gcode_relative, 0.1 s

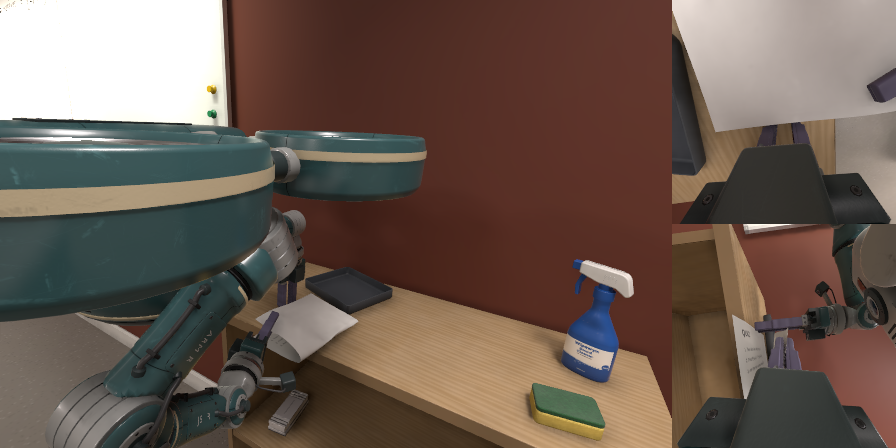R 201 -56 53, 92 38 9, 0 -25 97, 2. L 295 -15 13, 0 5 -100, -99 11 0, 19. Camera -303 -513 459, 82 50 -27, 53 -85 3

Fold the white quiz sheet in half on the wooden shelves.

T1 G91 G1 X0.6 Y-4.3 Z11.4 A5.6 B0.1 C-0.7 S0.0
T2 G91 G1 X0.5 Y0.9 Z0.0 A0.0 B0.0 C-0.3 S19.2
